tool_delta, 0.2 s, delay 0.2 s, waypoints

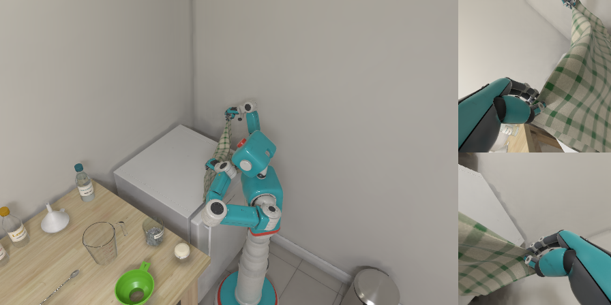R 53 1074 1497, -25 96 12, -87 -28 40, 0, tips 11 28 81, 13 37 82, 3 38 82, -8 33 80, -18 35 72. L -19 1075 1116, -22 92 33, 52 40 -75, 1, tips 12 -28 80, 14 -40 82, 2 -38 82, -8 -35 81, -18 -36 72. Camera 1322, 4 66 75, 100 -5 0

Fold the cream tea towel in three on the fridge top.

R525496521501500500499t500507497i501496499m500498499r500500499 L448487528502495489499t499494498i500505499m500501499r500500499l500498500
